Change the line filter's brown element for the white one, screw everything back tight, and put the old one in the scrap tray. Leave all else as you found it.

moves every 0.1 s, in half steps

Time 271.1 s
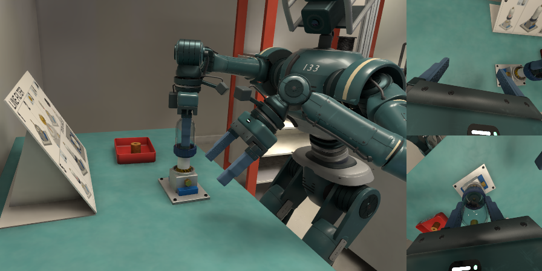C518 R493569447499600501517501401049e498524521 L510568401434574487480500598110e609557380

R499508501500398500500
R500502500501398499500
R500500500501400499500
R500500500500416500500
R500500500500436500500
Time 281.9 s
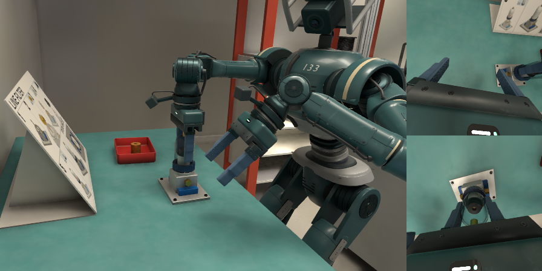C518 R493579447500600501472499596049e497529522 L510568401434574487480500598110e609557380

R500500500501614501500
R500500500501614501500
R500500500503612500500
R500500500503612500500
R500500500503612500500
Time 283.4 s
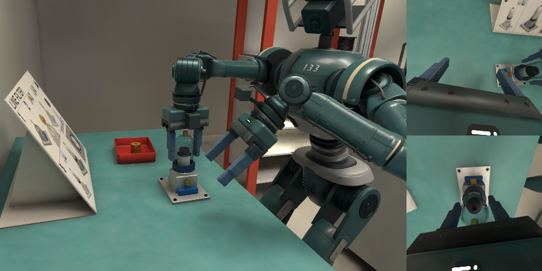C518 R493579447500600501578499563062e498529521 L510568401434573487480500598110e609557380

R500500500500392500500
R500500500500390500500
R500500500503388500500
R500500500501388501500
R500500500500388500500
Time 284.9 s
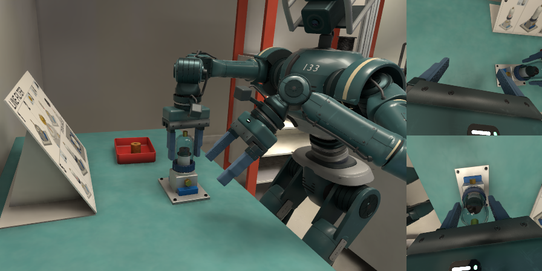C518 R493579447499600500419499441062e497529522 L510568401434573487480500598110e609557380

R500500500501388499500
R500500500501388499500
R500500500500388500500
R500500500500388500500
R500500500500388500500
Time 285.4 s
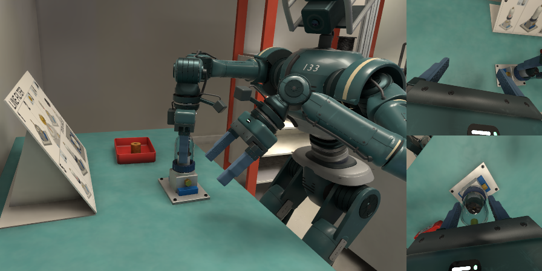C518 R493579447499600500499500400062e497529522 L510568401434573487480500598110e609557380

R500500500500388500500
R500500500500390500500
R500500500501390499500
R500500500503394500500
R500500500500416500500
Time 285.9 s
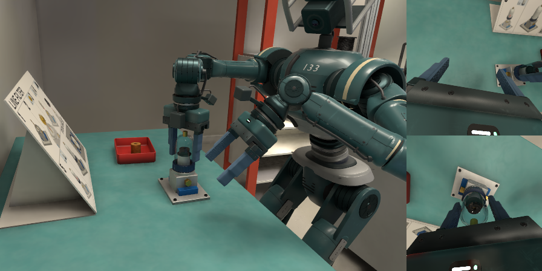C518 R493579447500600501585501447062e498529521 L510568401434574487480500598110e609557380

R500500500500448500460
R500500500500490500460
R500500500500530500460
R500500500500570500460
R500500500500598500490
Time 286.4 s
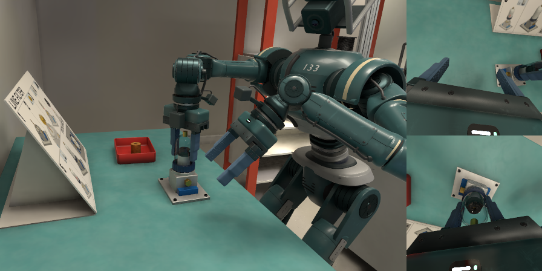C518 R493579447500600501577501436049e498529521 L510568401434574487480500598110e609557380

R500500500499610501490
R500500500499612501490
R500500500499612501500
R500500500499612501500
R500500500499612501500
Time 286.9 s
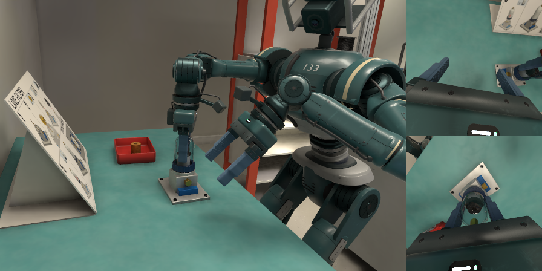C518 R493579447500600501495501400049e497529522 L510568401434574487480500598110e609557380

R500500500500612503500
R500500500500612503500
R500500500500612503500
R500500500500612503500
R500500500500614503500
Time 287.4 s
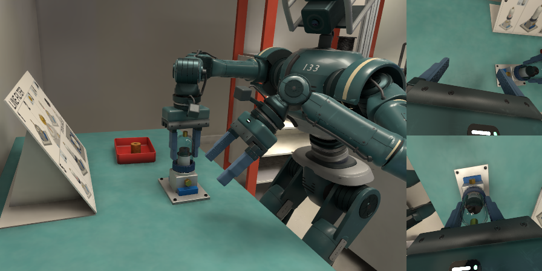C518 R493580447500600501412500453049e497529522 L510568401434574487480500598110e609557380

R500500500500614503500
R500500500500612503500
R500500500501612501500
R500500500501612501500e502506496
R500500500501612501500
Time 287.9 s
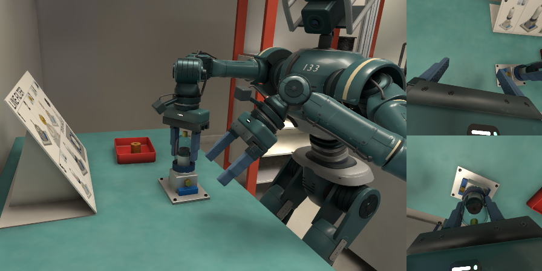C518 R493580447500600501415499553049e497529522 L510568401434574487480500598110e609557380

R500500500501614501500
R500500500501614501500
R500500500501612501500
R500500500501612501500
R500500500501612501500
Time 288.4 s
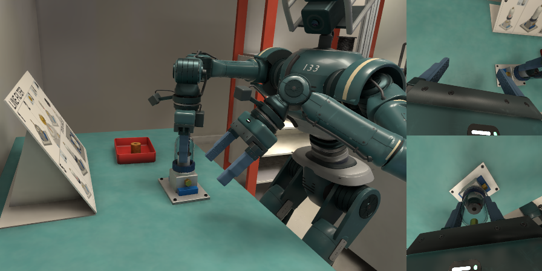C518 R493580447499600501513499599049e497529522 L510568401434573487480500598110e609557380

R500500500503614500500
R500500500503612500500
R500500500503612500500
R500500500503606500500
R500500500501580499500
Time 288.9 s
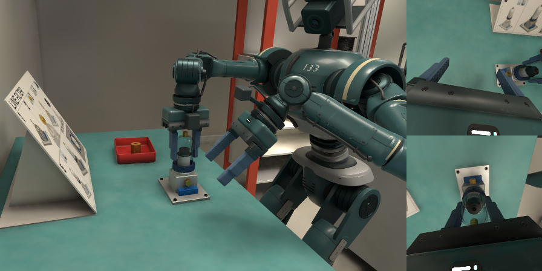C518 R493580447500600501590500543049e498529522 L510568401434573487480500598110e609557380

R500500500501548499500
R500500500501522499500
hold
hold
R500500500501484499513
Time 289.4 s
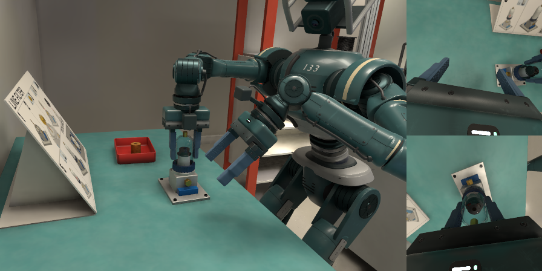C518 R493580447500600501595500531049e498529522 L510568401434573487480500598110e609557380

R500500500501464499500
R501500501501436499500
R501500501500414500500
R500500500500402500500
R500500500500400500500
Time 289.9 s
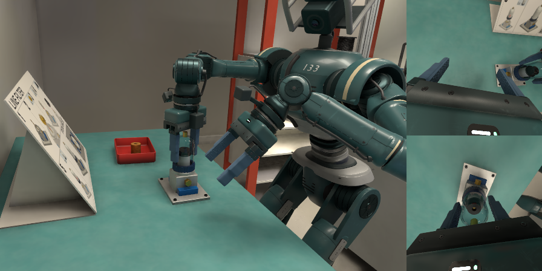C518 R493580447500600501553499585062e498529521 L510568401434573487480500598110e609557380

R500500500501398499500
R500500500500398500500
R501500499500400500500
R500500500500400500500
R500500500500398500500
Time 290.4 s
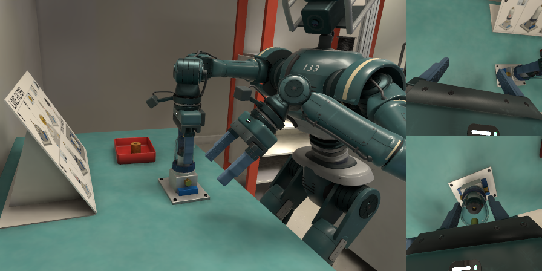C518 R493580447499600502463498593062e498529521 L510568401434573487480500598110e609557380

R500500500500398500500
R500500500500398500500
R500500500500400500500
R499500499500400500500
R500500500500398500500
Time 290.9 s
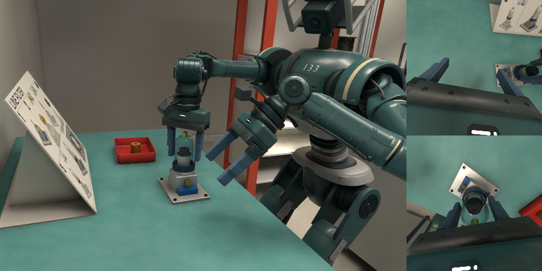C518 R493580447499600501406498534062e498529521 L510568401434573487480500598110e609557380

R500500500501398499500
R500500500501404499500
R500500500500426500500
R500500500500454500460
R500500500500494500460
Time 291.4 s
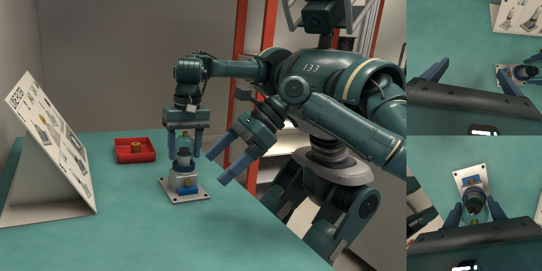C518 R493580447499600501408499461052e498529522 L510568401434573487480500598110e609557380

R500500500500530500460
R500500500500568500460
R500500500499596501490
R500500500499610501490
R500500500500612503490
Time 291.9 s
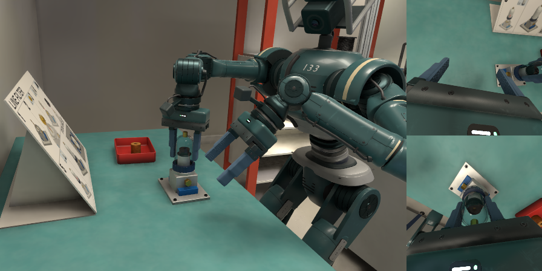C518 R493580447499600501406499535049e498529521 L510568401434574487480500598110e609557380

R500500500500612503500
R500500500500614503500
R500500500500614503500
R501500501500612503500
R500500500500604503500
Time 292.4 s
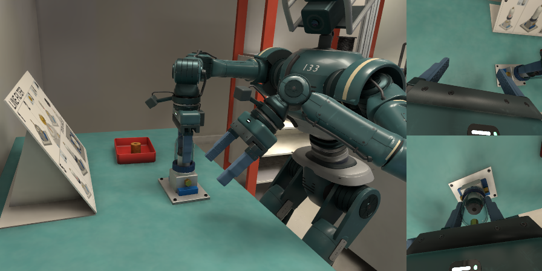C518 R493580447500600501482499598049e498529521 L510568401434574487480500598110e609557380

R500500500501596501500
R501500499501590501500
R501500499501586501500
R503500500501586501500
R500500500501588501500
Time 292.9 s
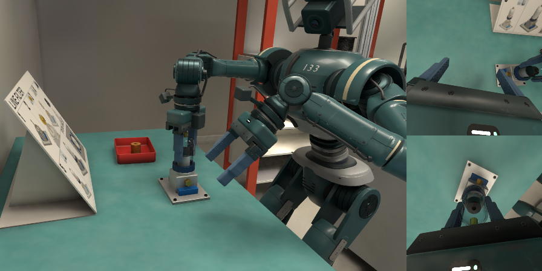C518 R494580446499600501556500583049e498528522 L510568401434574487480500598110e609557380

R497500503501586501500
R497500503500586500500e500504497
R497500503501578499500 Le501496499
R498500504500566500500e499502501
R500500503500542500500
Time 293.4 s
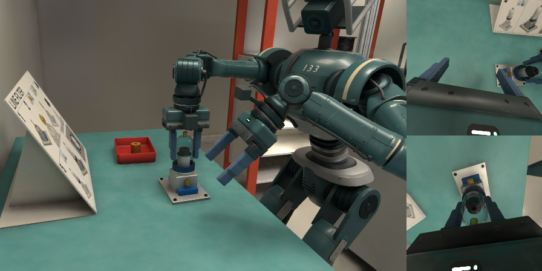C518 R493580446500600501593500537050e498528521 L510567401433573487480500598110e609556380

R500500503
hold
hold
R500500503501504499519
hold
